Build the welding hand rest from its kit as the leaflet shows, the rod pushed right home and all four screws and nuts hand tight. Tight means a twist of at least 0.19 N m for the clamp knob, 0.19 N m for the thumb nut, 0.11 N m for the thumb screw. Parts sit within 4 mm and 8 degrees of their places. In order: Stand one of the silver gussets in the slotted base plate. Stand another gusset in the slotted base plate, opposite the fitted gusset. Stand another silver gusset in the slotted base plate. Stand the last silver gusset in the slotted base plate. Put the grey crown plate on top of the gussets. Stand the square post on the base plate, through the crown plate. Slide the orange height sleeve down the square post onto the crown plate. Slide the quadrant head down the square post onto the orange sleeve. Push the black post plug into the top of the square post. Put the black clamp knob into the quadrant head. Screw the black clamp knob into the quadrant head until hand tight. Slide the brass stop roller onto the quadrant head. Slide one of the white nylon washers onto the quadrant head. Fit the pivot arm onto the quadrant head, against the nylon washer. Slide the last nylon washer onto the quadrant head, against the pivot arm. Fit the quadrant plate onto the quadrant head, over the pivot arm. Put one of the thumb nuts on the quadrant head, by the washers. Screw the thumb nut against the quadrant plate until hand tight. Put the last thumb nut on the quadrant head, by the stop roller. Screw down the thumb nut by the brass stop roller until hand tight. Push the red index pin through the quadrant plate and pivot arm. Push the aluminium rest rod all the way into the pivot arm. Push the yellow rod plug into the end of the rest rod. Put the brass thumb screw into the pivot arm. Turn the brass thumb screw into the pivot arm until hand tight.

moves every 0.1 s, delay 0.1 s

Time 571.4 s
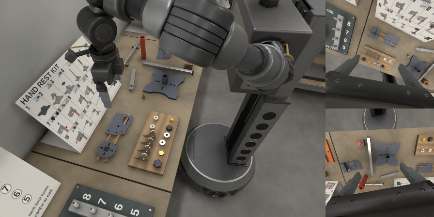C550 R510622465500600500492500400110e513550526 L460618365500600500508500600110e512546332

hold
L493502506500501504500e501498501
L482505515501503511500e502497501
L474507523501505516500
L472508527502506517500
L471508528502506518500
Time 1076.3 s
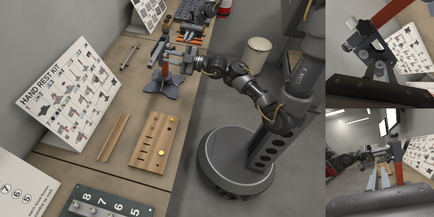C550 R525636467467500405405499533010e593594561 L500630431406500533474562426023e599635356

hold
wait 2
L500499499500500500515
L500499499500500500510
hold
hold
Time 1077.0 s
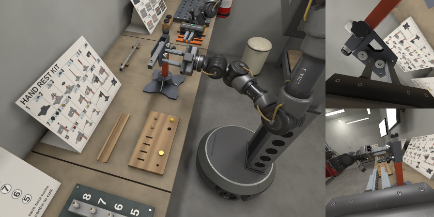C550 R525636467467500405405499533010e593594561 L500630431406500533473557422038e598635356

hold
hold
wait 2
L500501500
hold
hold
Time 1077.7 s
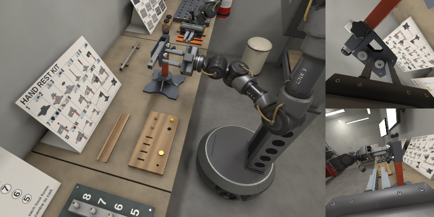C550 R525636467467500405405499533010e593594560 L500630431406500533473557422033e598635356

hold
L501500500520500494500
L501500500539500487500
L501500500551500482500e509501505
L501499500553500481500
L500499500553500481500
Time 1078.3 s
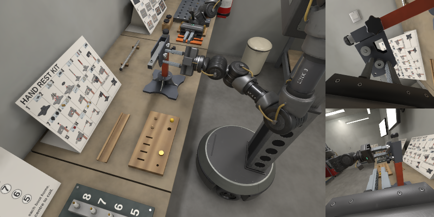C550 R525636467467500405405499533010e593594561 L500630431406500533483586452033e600635357

L500500500552500482500
L500500500552500482500
L501500501552500482500
L500499500553500482500
L500500500552500481500
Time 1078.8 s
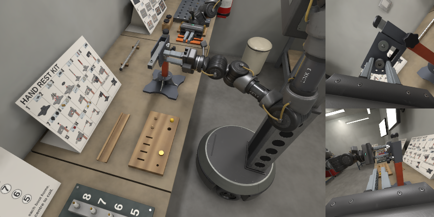C550 R525636467467500405405499533010e593594561 L500630431405500533513592538033e606635361

L500500500552500481500
L501500500553500482500
L501499500553500482500e508500506
L501500500552500482500
L500500500553501482500
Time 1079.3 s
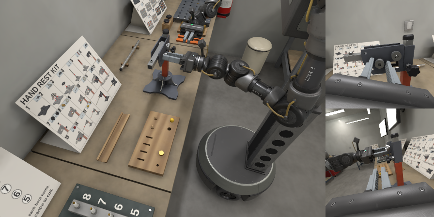C550 R525636467467500405405499533010e593594561 L500630431405500532531523592033e611635365

L500500499553500482500
L500500500553500482500
L500500500552500481500
L500500500552501481500
L500499500552500482500
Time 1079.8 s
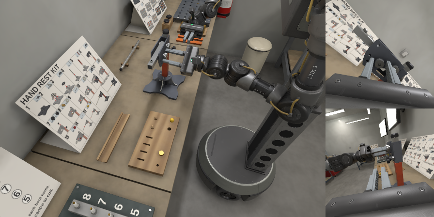C550 R525636467467500405405499533010e593594561 L500630431405500532524435572033e615635370

L500500500553500482500
L500500500553500482500
L500500500553500482500
L500500499553500482500
L500500499553500482500
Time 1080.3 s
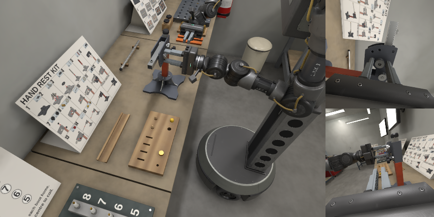C550 R525636467467500405405499533010e593594561 L500630431405500532498400493033e620634376

L500500499552500482500e505498509
L500500500552500481500
L500500500549500483500
L500500499533500489500
L500500500515500495500
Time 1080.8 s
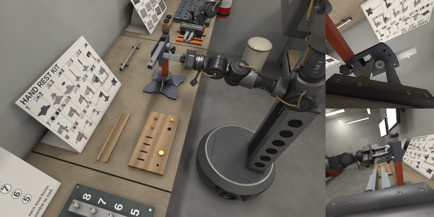C550 R525636467467500405405499533010e593594561 L500630431405500532473446421033e623633381

L500500500503500499500
hold
hold
L500500500499500500492
hold
L500500500500500500500
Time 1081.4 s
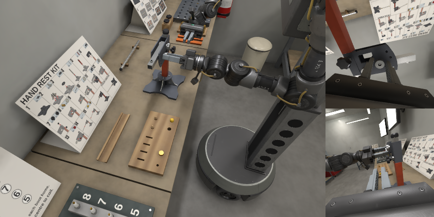C550 R525636467467500405405499533010e593594561 L500630431405500532471457415033e623633382

hold
L500500499500500500492
hold
hold
hold
L500500500500500500492
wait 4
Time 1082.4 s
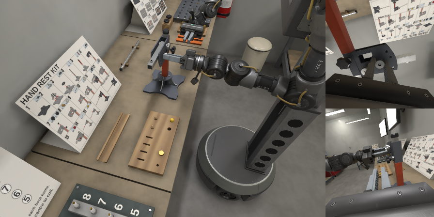C550 R525636467467500405405499533010e593594561 L500630431405500532471457414023e623633382

L500500500480500507500
L500500500460500514500
L500499500448500518500
L500499500450500517500
L500499500466500512500
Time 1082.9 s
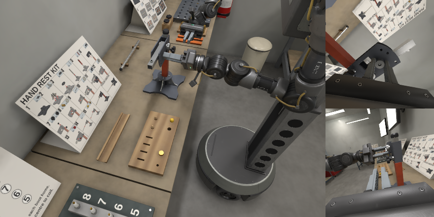C550 R525636467467500405405499533010e593594561 L500630431405500532482417447023e622634380

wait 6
L500498500
hold
hold
hold
hold
L501498499480500508500
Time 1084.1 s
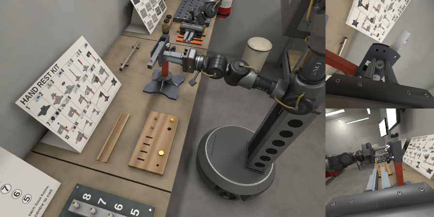C550 R525636467467500405405499533010e593594561 L500630431405501532488407466023e621634378

L501498499459500515500
L501498500448500519500
L500498500450501518500
L501499500466501512500
L501499499485500506500
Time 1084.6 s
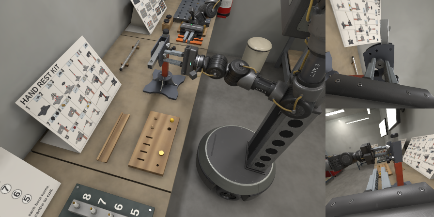C550 R525636467467500405405499533010e593594561 L500630431405501533510406531023e618635374

L501499500
hold
hold
L500498500480500507500e494501492
L500498500460500514500
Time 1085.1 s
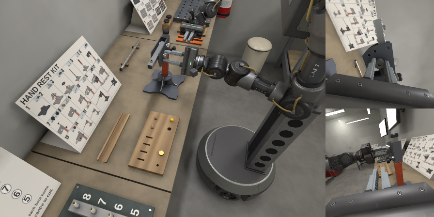C550 R525636467467500405405499533010e593594561 L500630431405500532513409539023e618635373

L500498500448500519500
L500499500450500519500
L501499500466500513500
L501499500485500506500
hold
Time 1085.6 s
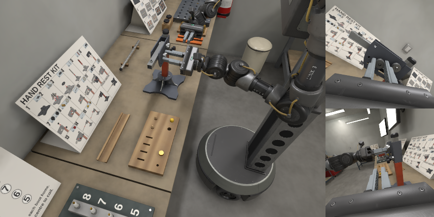C550 R525636467467500405405499533010e593594560 L500630431405500532529460587023e614635368

hold
L501499500480501507500
L501499500460500514500
L501499500448500518500
L501499500450500518500
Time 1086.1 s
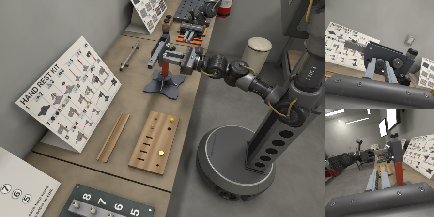C550 R525636467467500405405499533010e593594560 L500630431405500532532495595023e612635367

L501499500466500512500
L501499500485500506500
hold
hold
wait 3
L500499500480500507500
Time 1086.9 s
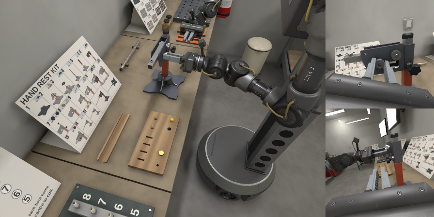C550 R525636467467500405405499533010e593594560 L500630431405500532530536588023e610635365

L500499500460500514500
L500499500447500518500
L500499500450500518500
L500499500466500512500
hold
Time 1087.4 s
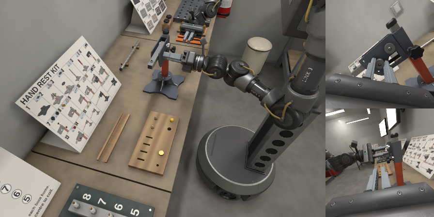C550 R525636467467500405405499533010e593594560 L500630431405500532518584552023e607635362

L501498500497500502500
hold
hold
hold
hold
L500498500482500507500
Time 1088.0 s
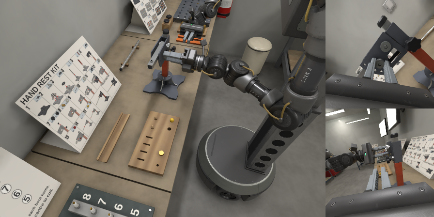C550 R525636467467500405405499533010e593594560 L500630431405500532514591540023e606635361

L500498500464500513500
L500499499452500517500
L501498499454500517500
L501498500469500512500
hold
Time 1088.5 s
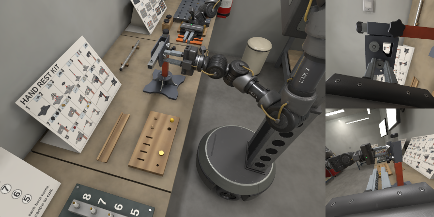C550 R525636467467500405405499533010e593594561 L500630431405500532494598480023e603635359

hold
hold
L500499500482500507500
L500499499464500513500
L500499499453500517500e486499491
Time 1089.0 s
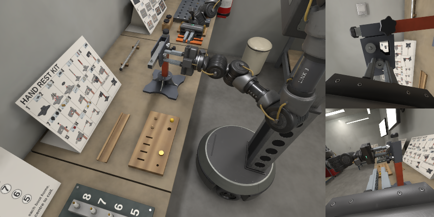C550 R525636467467500405405499533010e593594560 L500630431405500532487591461023e602635359

L500499499454500517500
L500499500469500512500
hold
L500498500497500501500
hold
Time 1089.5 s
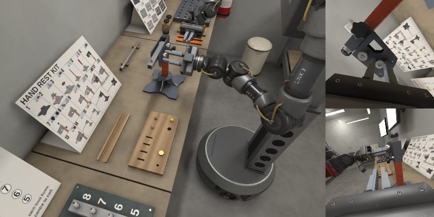C550 R525636467467500405405499533010e593594561 L500630431405500532474557422023e598635356

hold
hold
L501499499501500501515
L501499499501500501510
hold
hold
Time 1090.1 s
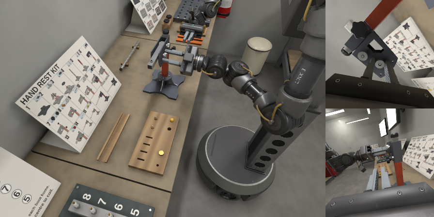C550 R525636467467500405405499533010e593594561 L500630431405500532473557422033e597635356

hold
hold
hold
hold
hold
L500500500519500493500
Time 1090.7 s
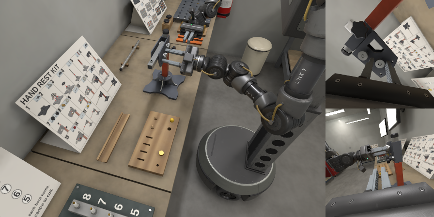C550 R525636467467500405405499533010e593594561 L500630431405500532473557422033e598635356

L500500500539500486500
L500500500551500482500
L501500500553500482500
L501499500552500482500
L500499500552500482500
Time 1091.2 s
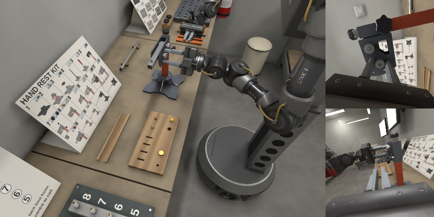C550 R525636467467500405405499533010e593594561 L500630431405500532489594469033e601635358

L500500500552500482500
L500500501553500482500
L500500500552501482500
L500500500552500482500
L501500499553500481500
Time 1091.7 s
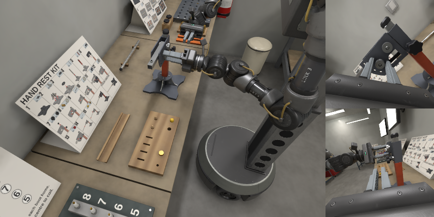C550 R525636467467500405405499533010e593594561 L500630431405500532518583553033e607636362

L501500500553500482500
L500499500553500482500
L500500500552500482500e507500507
L500500500552501482500
L500500499553501482500
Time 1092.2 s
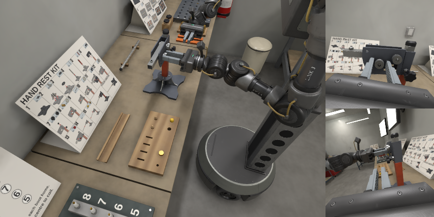C550 R525636467467500405405499533010e593594561 L500630431405500532532504595033e612635367

L500499499553500481500
L500499499552500481500
L501500500552500482500
L501501500553500482500
L500500500552500482500
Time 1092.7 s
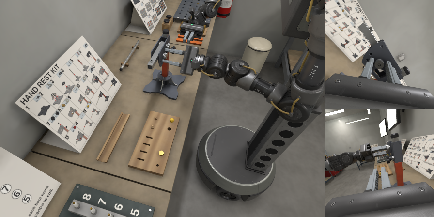C550 R525636467467500405405499533010e593594561 L500630431405500532520422559033e616635371

L500499499553500482500
L500500499552500482500
L500500499552500482500
L500500500553500482500
L500500500553500482500
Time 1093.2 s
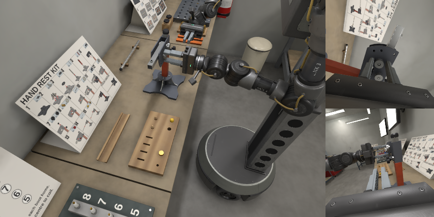C550 R525636467467500405405499533010e593594561 L500630431405500532492403476033e620634377

L500500500553500482500e505498509
L500499500549500483500
L500499500533500488500
hold
hold
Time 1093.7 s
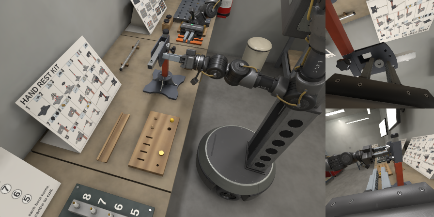C550 R525636467467500405405499533010e593594561 L500630431405500532471455415033e623633382

hold
hold
hold
L500501499
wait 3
L500500500500500500492
hold
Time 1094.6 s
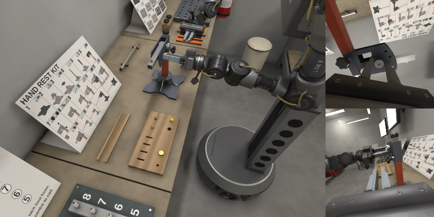C550 R525636467467500405405499533010e593594561 L500630431405500532471457415033e623633382

hold
L500500500501500500492
hold
hold
hold
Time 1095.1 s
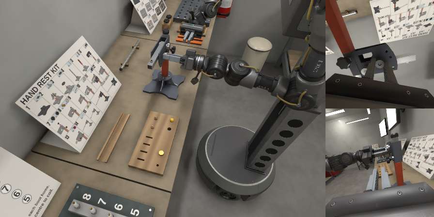C550 R525636467467500405405499533010e593594561 L500630431405500533470458414022e623633382

L500499499500500501492
hold
hold
L500499499500500500500
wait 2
L500499499497500502500
L500499499480500507500
L500499499461500514500
L499499499449500518500
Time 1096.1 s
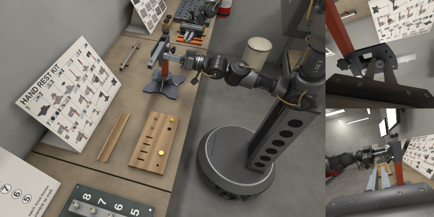C550 R525636467467500405405499533010e593594561 L500630431405500533472449419022e623633381

L499499499449500518500
L500499499466500512500
hold
hold
hold
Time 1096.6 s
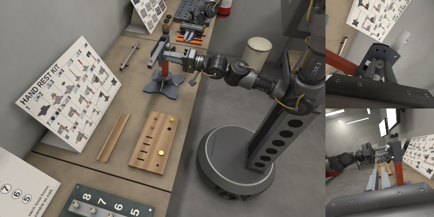C550 R525636467467500405405499533010e593594561 L500630431406501533488406467022e620634377

L500499499
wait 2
L500499499480500508500
L500499499460500515500
L500499499448500519500
L500499500450500518500
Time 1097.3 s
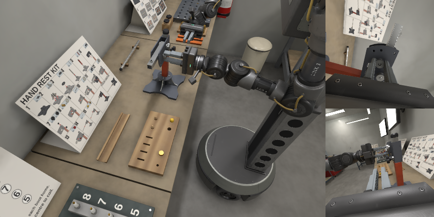C550 R525636467467500405405499533010e593594561 L500630431405500533500400500022e619634375

L500499500467500512500
hold
L500499500497500502500
hold
hold
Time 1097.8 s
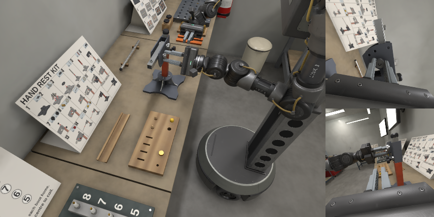C550 R525636467467500405405499533010e593594561 L500630431405500533513408538022e617635373

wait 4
L500498500
hold
hold
L500498500481500507500
L500498500460500514500
L500498500448500519500e489501487
L500498500450500519500
L500499499467500513500
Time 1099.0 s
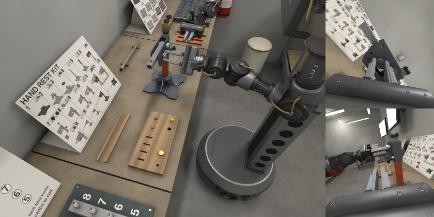C550 R525636467467500405405499533010e593594561 L500630431405501533524434572022e615635370

L501499500485500506500
L501498500
hold
hold
hold
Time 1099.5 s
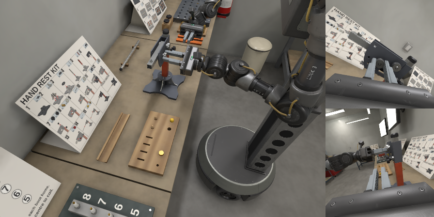C550 R525636467467500405405499533010e593594560 L500630431405501533530461587022e613635368

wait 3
L501498500480500508500
L501497500460500515500
L501498499448500519500
L500498499451500518500
L500498500467500513500
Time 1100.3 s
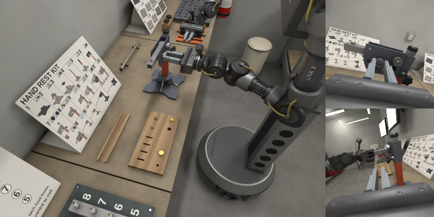C550 R525636467467500405405499533010e593594560 L500630431405501532532505595022e612635366

L501498500485500506500
hold
L501498500500500501500
hold
L500498499490500505500
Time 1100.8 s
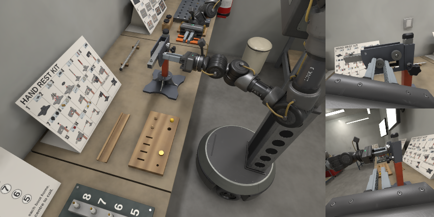C550 R525636467467500405405499533010e593594560 L500630431405501532530536588022e610635365

L500498499471500512500
L501499499454500517500
L501499500448500519500
L501499500457500516500
L501498500476500509500
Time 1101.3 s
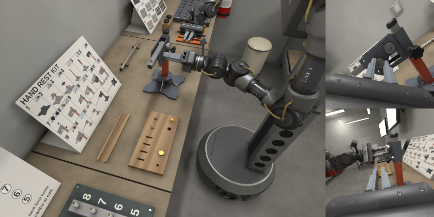C550 R525636467467500405405499533010e593594560 L500630431405500532518584551022e607635362

hold
L501498500499500501500
hold
hold
L500499500482500507500
L500499500464500514500
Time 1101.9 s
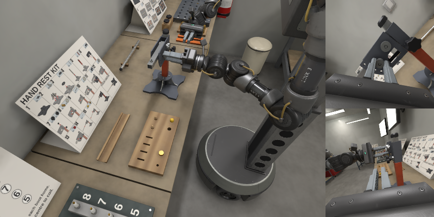C550 R525636467467500405405499533010e593594560 L500630431405501532514591538022e606635361

L500499500453501518500e487499489
L500499499454500516500
L500499499468500511500
hold
hold
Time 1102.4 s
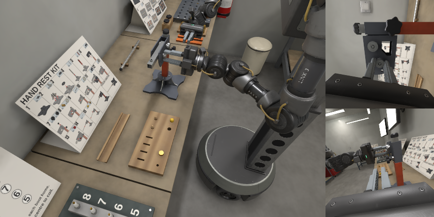C550 R525636467467500405405499533010e593594560 L500630431405500533492597477023e602635358

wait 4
L501500500
hold
hold
L500500500490500504500
L500500500482500507500
L500500500484500506500
hold
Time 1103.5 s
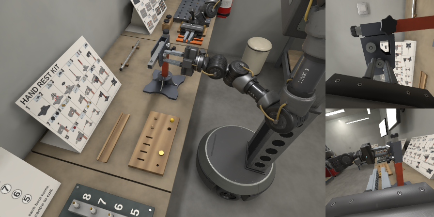C550 R525636467467500405405499533010e593594560 L500630431405500533488593466024e601635358

hold
hold
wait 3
L500499500490500503500
L501499500482500506500
L501499500485500506500
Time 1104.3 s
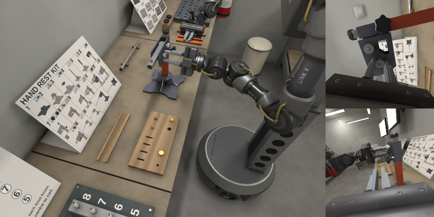C550 R525636467467500405405499533010e593594560 L500630431405500533485589457024e601635357

L500500500493500503500
hold
hold
L500499501492500503500
L500499501485500505500
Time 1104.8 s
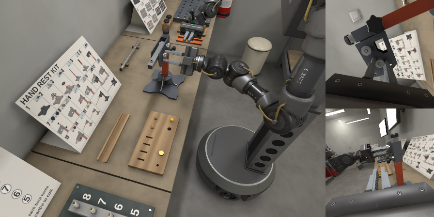C550 R525636467467500405405499533010e593594560 L500630431405500532481582445023e600635357

L500499500487500505500
hold
L501499500499500501500
hold
hold
